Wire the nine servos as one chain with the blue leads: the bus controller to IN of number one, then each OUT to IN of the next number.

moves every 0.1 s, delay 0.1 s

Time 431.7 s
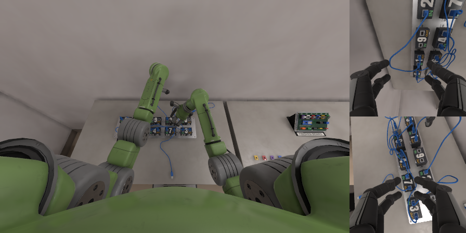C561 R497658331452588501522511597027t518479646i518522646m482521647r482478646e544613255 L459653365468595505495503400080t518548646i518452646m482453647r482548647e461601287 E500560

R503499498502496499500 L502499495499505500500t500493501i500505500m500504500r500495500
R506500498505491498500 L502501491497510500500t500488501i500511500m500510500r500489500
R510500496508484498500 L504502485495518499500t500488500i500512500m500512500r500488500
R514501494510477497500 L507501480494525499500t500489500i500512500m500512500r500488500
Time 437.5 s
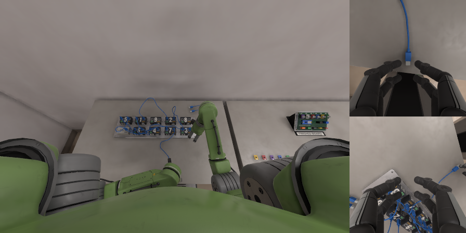C561 R529671311490599491445487418027t518479646i518522646m482521647r482478646e547625242 L493696253500600499599500511027t518522647i518479647m482478647r482521647e419629234 E500560

hold
L501506500
L501512499501501501500
L501515499
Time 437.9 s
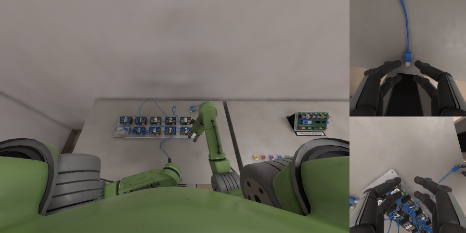C561 R529671311490599491445487418027t518479646i518522646m482521647r482478646e547625242 L494697253500600499599500511027t518522647i518479647m482478647r482521647e419629235 E500560

L500514499
L500510500
L500507500
hold
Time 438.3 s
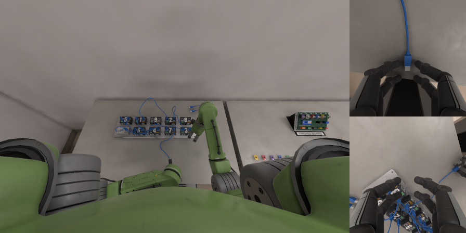C561 R529671311490599491445487418027t518479646i518522646m482521647r482478646e547625242 L494703253499600500599501510027t518522647i518479647m482478647r482521647e420631235 E500560

hold
Lt500497500i500503500m500503500r500497500
Lt500495500i500505500m500505500r500495500
Lt500495500m500505500
Lt500495500i500505500m500505500r500495500
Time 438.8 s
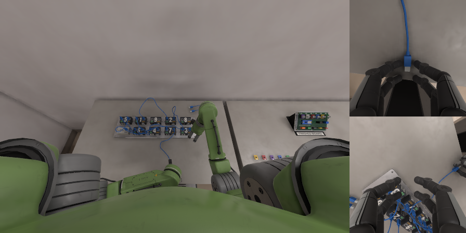C561 R529671311490599491445487418027t518479646i518522646m482521647r482478646e547625242 L494703253500600500599500510021t518518647i518482647m482481647r482518647e420631235 E500560

Lt500495500i500505500m500505500r500495500
Lt500495500i500505500m500505500r500495500
Lt500495500i500505500m500505500r500495500
Lt500500499i500500499m500505500r500495500
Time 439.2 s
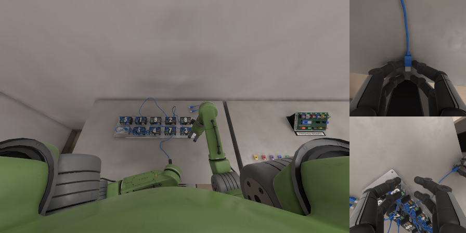C561 R529671311490599491445487418027t518479646i518522646m482521647r482478646e547625242 L494703253500600500599500510013t518514647i518486647m482487647r482513647e420631235 E500560

Lt500500499i500500499m500505500r500495500
Lm500506500r500495500
Lm500505500r500495500
Lt500493497i500510496m500508496r500492496
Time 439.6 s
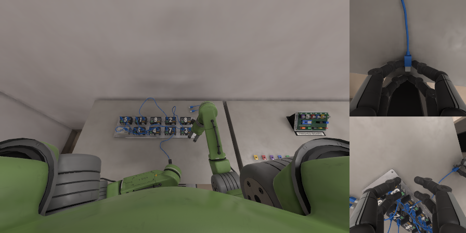C561 R529671311490599491445487418027t518479646i518522646m482521647r482478646e547625242 L494703253500600500599500510014t518515647i518485647m482492647r482507647e420631235 E500560

Lt500481491i500527487m500523486r500477486
Lt500472484i500539475m500537472r500464472
Lt500470482i500541472m500539470r500462470
hold
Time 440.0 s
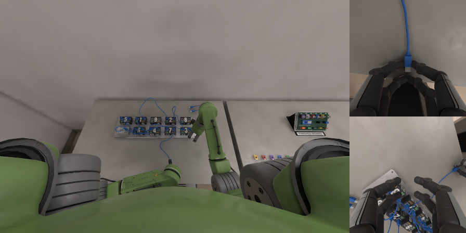C561 R529671311490599491445487418027t518479646i518522646m482521647r482478646e547625242 L494703253500600500599501510009t518512646i518488645m482495645r482504645e420631235 E500560

Lm500538471
hold
L500500499
L500498499
L500489499501500499500
L500479500503500498500
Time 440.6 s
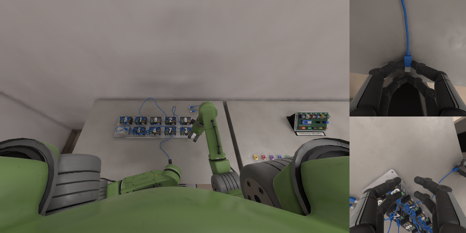C561 R529671311490599491445487418027t518479646i518522646m482521647r482478646e547625242 L494703252500600500599500510008t518512645i518488645m482495645r482504645e420631235 E500560

L500477502508502495500
L501481506514504492500
L504486514519505489500
L508489523522506487500
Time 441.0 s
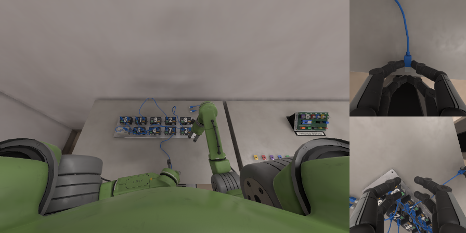C561 R529671311490599491445487418027t518479646i518522646m482521647r482478646e547625242 L494694254507599512599492507008t518512645i518488645m482495645r482504645e413628238 E500560

L510493529525506487500
L510497531526506488500
L511499532526505488500
R500499499 L511500532526505487500
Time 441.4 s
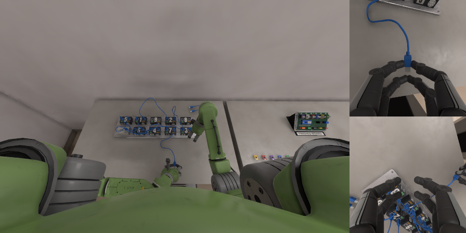C561 R529671311490599491445487418027t518479646i518522646m482521647r482478646e547625242 L499691267527586543596474492008t518512645i518488645m482495645r482504645e406626244 E500560

R500498499 L512500533527505488500
R498494499 L512500533527505489500
R490482499e499481502 L511500533527504489500
R480473499e499471504 L511500533526503489500e511513485
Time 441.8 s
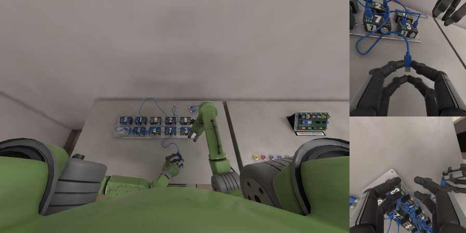C561 R529669311490599491445487418027t518479646i518522646m482521647r482478646e547625242 L504690282544558568590464473008t518512645i518488645m482495645r482504645e405627246 E500560

R467484500 L511501530524502491500
R459503499 L510501528522502492500
R457519500 L508500523518501493500
R460531500 L506501518514501495500
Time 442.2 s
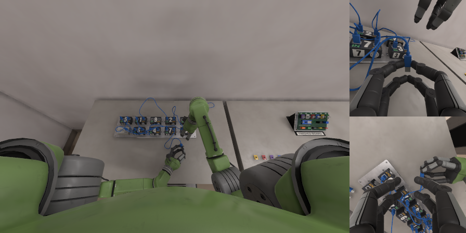C561 R515664311491599491445488417027t518479646i518522646m482521647r482478646e546618245 L509688296553525581583464457008t518512645i518488645m482495645r482504645e411633238 E500560

R470527500 L504501510
R481519500 L501501503502500500500
R491510499
R497503499
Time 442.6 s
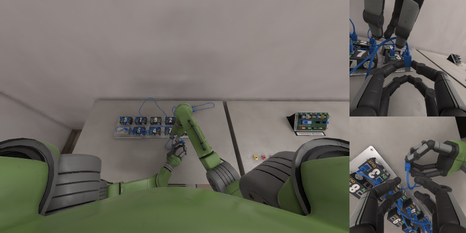C561 R503674311491599491445487418027t518479646i518522646m482521647r482478646e543622248 L511689300554512583581466452008t518512645i518488645m482495645r482504645e417636235 E500560

hold
hold
hold
hold
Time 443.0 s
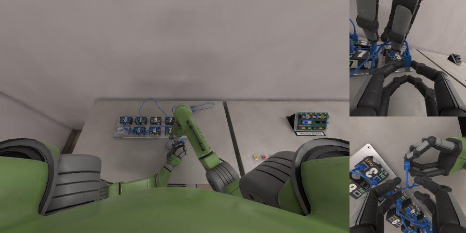C561 R501676311490599491445487418027t518479646i518522646m482521647r482478646e543623249 L511689300554512583581467452008t518512645i518488645m482495645r482504645e417636235 E500560

hold
hold
R505504496499500500500
R509508493499500501500
R511510492
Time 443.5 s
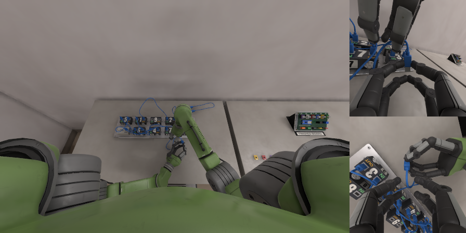C561 R502677310490599491445487418027t518479646i518522646m482521647r482478646e543623248 L511689300554512583581467452008t518512645i518488645m482495645r482504645e417636235 E500560

R511509492
R509507492
R506505494
hold
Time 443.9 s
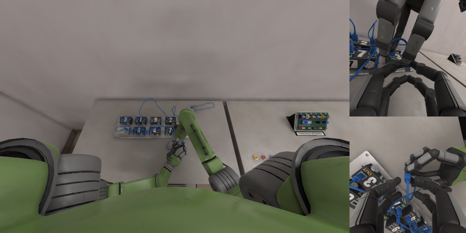C561 R506680307489599491445486418027t518479646i518522646m482521647r482478646e546625244 L511689300554512583581467452008t518512645i518488645m482495645r482504645e416636235 E500560

hold
hold
Rt500505500i500496500m500495500r500505500
hold
Ri500496500m500495500
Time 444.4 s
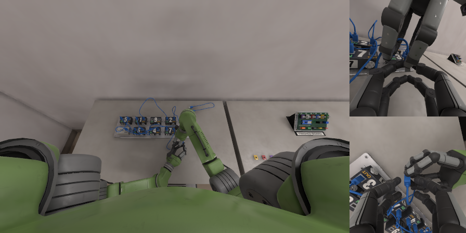C561 R507681306489599490445486418025t518480646i518521646m482521647r482479646e546625243 L511689300554512583581467452008t518512645i518488645m482495645r482504645e417636235 E500560

Rt500505500i500496500m500495500r500505500
Ri500496500m500495500r500505500
Rt500505500i500496500m500495500r500505500
Rt501500500i500496500m500495500r500505500
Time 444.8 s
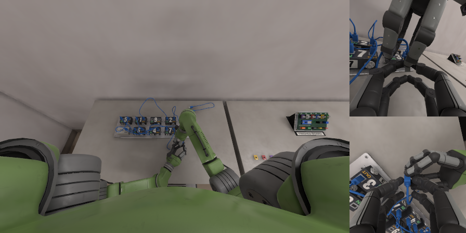C561 R507681307489599490445486418014t518486647i518516646m482514647r482485647e546625243 L511689300554512583581467452008t518512645i518488645m482495645r482504645e417636235 E500560

Rt500499500i500496500m500495500r500505500
Ri500495500m500495500r500505500
R501500499i500501500m500495500r500505500
Rm500495500r500505500
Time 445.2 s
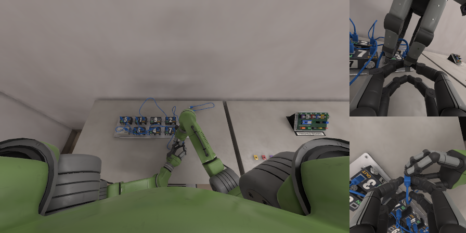C561 R507681307489599490445486418011t518485647i518513647m482509647r482491647e546625243 L511689300554512583581467452008t518512645i518488645m482495645r482504645e417636235 E500560

Rt500507497i500490496m500491496r500508496
Rt500520491i500472486m500475485r500525485
Rt500529484i500459474m500462471r500537472
Rt500530482i500458470m500461468r500539469
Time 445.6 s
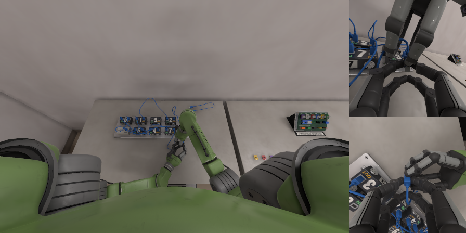C561 R507681306489599490445486418007t518488646i518511646m482505646r482495646e546625243 L511689300554512583581467452008t518512645i518488645m482495645r482504645e417636235 E500560

Rm500461469
hold
Rr500538471
hold
Lt500485493i500523489m500521488r500479488
Lt499500500i500501500m500501500r500499500
Lt500501500i500499500m500499500r500501500
Lt500501500i500499500m500499500r500501500
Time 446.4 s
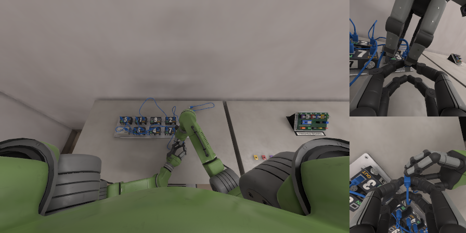C561 R507681306489599490445486418006t518489646i518511646m482504645r482495645e546625243 L511689300554512583581467452011t518513646i518486646m482494646r482506646e417636235 E500560

Lt500501499i500499499m500499499r500501499
Lt500502499i500498499m500498499r500502499
Lt500505500i500495500m500491500r500509500
Lt500505501m500491501r500510501
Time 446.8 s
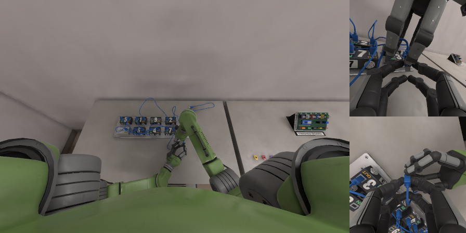C561 R507681306489599490445486418006t518489646i518511646m482504645r482495645e546625243 L511689300554512583581467452015t518515645i518485646m482492645r482507645e417636235 E500560

Lt500503501i500498501m500492501
Lt500500501r500505501
L497499494t500502501i500498501m500495501r500506501
L491497485
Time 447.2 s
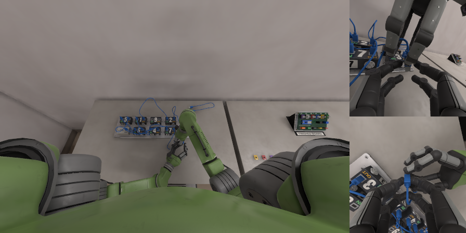C561 R507681306489599490445486418006t518489646i518511646m482504645r482495645e546625243 L511689300554512583581467452022t518519646i518481646m482483646r482517646e417636235 E500560

R500495505500499501500 L487496480497499502500m500496500
R500486514501496502500 L488495481491498506500m500498500
R501476524502493504500 L490496483486497509500i500499500
R502469532503491506500 L491496484484496510500
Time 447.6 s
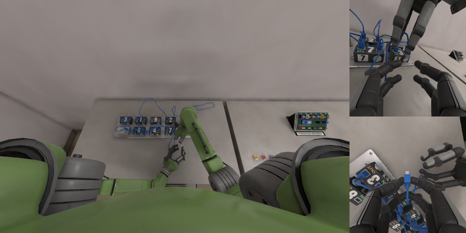C561 R507677311487599491449486415006t518489646i518511646m482504645r482495645e545624245 L506687293552523583584468456026t518521647i518479647m482479646r482521647e410633243 E500560

R502465536504490506500 L492496484484496511500
R502465538504489506500 L493497484484496511500
R503469541505489506500 L492497483484496511500
R503476544505489506500 L492497483484495511500
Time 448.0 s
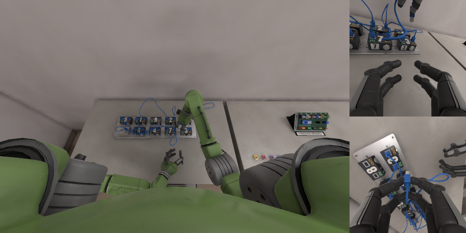C561 R508663327479598493464486408006t518489646i518511646m482504645r482495645e542619257 L501687285541549577591473469027t518521647i518479647m482479647r482521647e405628249 E500560

R503489547505489506500 L492498483484495511500
R503503548506489506500 L493498483484495511500
R504515547507490506500 L494498486486495510500
R503524543507490506500 L495499489490496508500
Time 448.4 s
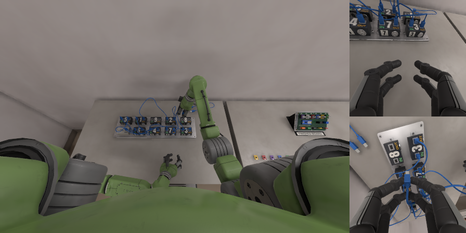C561 R509660348471596496481490402006t518489646i518511646m482504645r482495645e541616274 L497687278527571565596482480027t518521647i518479647m482479647r482521647e406627248 E500560

R503532538507490506500 L497499492494498505500
R503537534508490506500 L500499496497499503500
R503537514507492504500
R502532483
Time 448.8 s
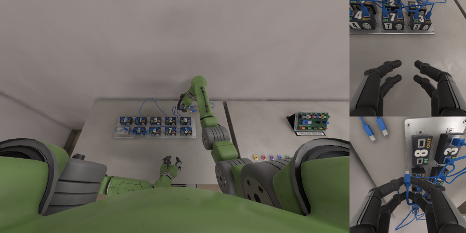C561 R510674364463593499498497400006t518489646i518511646m482504645r482495645e541618287 L496687275520578560598487484027t518521647i518479647m482479647r482521647e407628246 E500560

R500522465
R499511466 L500499497
R499504478
R500504491500500501500
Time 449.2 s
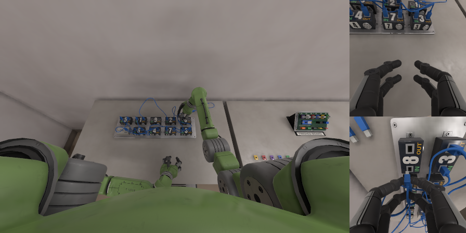C561 R510682353463593501499500400006t518489646i518511646m482504645r482495645e542626277 L496687275520578560598487484027t518521647i518479647m482479647r482521647e408628247 E500560

hold
R501503501
hold
hold
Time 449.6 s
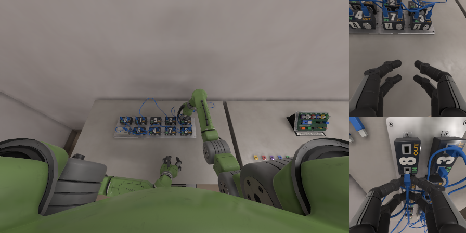C561 R510683351462593500499500400006t518489646i518511646m482504645r482495645e543627274 L496687275520578560598487484027t518521647i518479647m482479647r482521647e408628246 E500560

R500499498
hold
hold
hold
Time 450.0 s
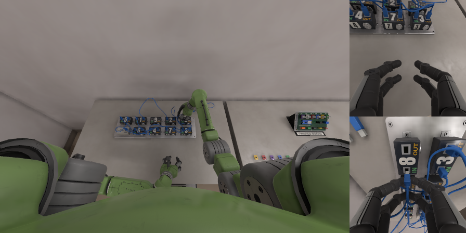C561 R510683352462593501499500400006t518489646i518511646m482504645r482495645e543627275 L496687275520578560598487484027t518521647i518479647m482479647r482521647e408628247 E500560

hold
hold
hold
hold
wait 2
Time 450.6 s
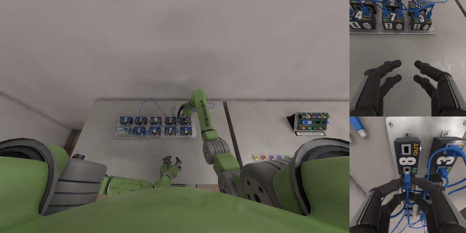C561 R510683352462593501499500400006t518489646i518511646m482504645r482495645e543627275 L496687275520578560598487484027t518521647i518479647m482479647r482521647e408628246 E500560

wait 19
R501502499500500501500
R502505499500500502500
R502505500500501502500
R500503500
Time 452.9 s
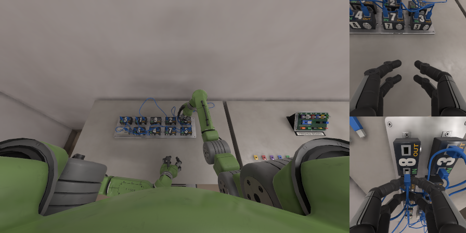C561 R510685351461592500499500400006t518489646i518511646m482504645r482495645e543627275 L496687275520578560598487484027t518521647i518479647m482479647r482521647e408628246 E500560

R499503499
R498504499
R499505499
R501506498
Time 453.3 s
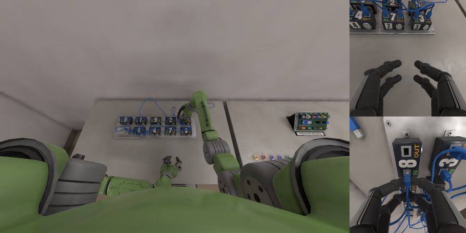C561 R510686352460592501498500400006t518489646i518511646m482504645r482495645e543627275 L496687275520578560598487484027t518521647i518479647m482479647r482521647e408628246 E500560

R501509498
R500510499
R500510498
R499511497
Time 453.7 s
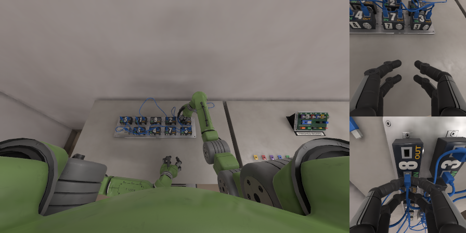C561 R510688352460592501498500400006t518489645i518511645m482504645r482495645e543628275 L496687276520578560598487484027t518521647i518479647m482479647r482521647e408628247 E500560

R499512497
R499510498
hold
hold
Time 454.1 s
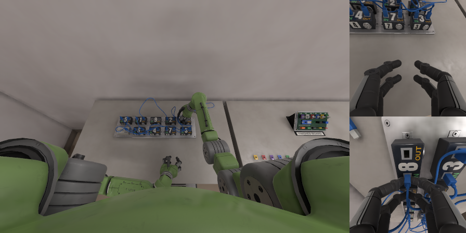C561 R509690353461592502498501400005t518489645i518511645m482504645r482495645e543628276 L496687276520578560598487484027t518521647i518479647m482479647r482521647e408628247 E500560

R500506498
R501503498
R501500498
R501498498
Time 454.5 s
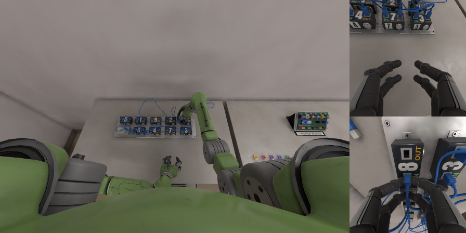C561 R510689352461592501498501400006t518489645i518511645m482504645r482495645e543628275 L496687276520578560598487484027t518521647i518479647m482479647r482521647e408628247 E500560

hold
hold
hold
hold
Ri500459471m500462470
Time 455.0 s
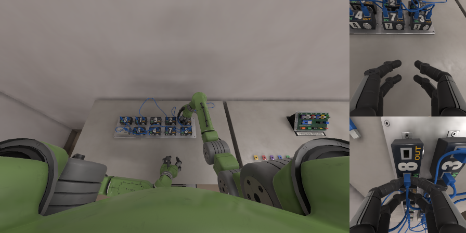C561 R510689352460592501498500400006t518489645i518511646m482504645r482495645e543628274 L496687275520578560598487484027t518521647i518479647m482479647r482521647e408628246 E500560

Rt500521489i500469482m500473481r500527482
Rt500504497i500491495m500496495r500504495
Rt500492501i500508501m500514501r500486501
Rt501491501i500511501m500516502r500484502
Rt501491501i500512501r500486503
Rt500496501i500507501m500509502
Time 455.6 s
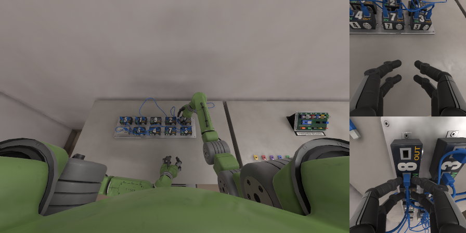C561 R510689352460592501498500400021t518481646i518518646m482516646r482483646e543628274 L496687275520578560598487484027t518521647i518479647m482479647r482521647e408628246 E500560

Rt500499500i500502500m500506500
R500498499t500498500i500502500m500507500r500496500
R501492497t500493500i500507500m500513500r500491500
R501485494t500487500i500513500m500519499r500486500
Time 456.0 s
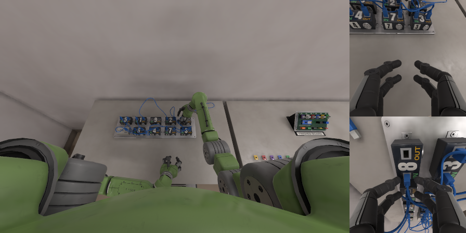C561 R510688351460592501498500400029t519477647i518523647m482523647r482478647e543628274 L496687275520578560598487484027t518521647i518479647m482479647r482521647e408628246 E500560

R502478493t500484500i500517500m500525498r500483500
R504473493t500483500i500518500m500529497r500482500
R505470496t500486500i500515500m500529497r500485500
R505469497m500525497
